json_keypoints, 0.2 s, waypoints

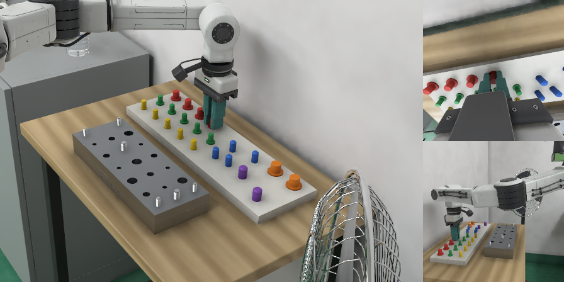R 882 81 836, 0 0 -100, 0 -100 0, 16. Base. Camera 120 -882 1560, 52 66 -54, 80 -59 5
{"arm": {"points": [882.3, 80.8, 955.9, 881.9, 98.7, 835.9, 882.0, 63.1, 835.9]}, "base": [0.0, 0.0, 0.000]}

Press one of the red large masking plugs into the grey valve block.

{"arm": {"points": [882.3, 80.6, 956.0, 881.9, 90.7, 836.0, 881.9, 70.7, 836.0]}}
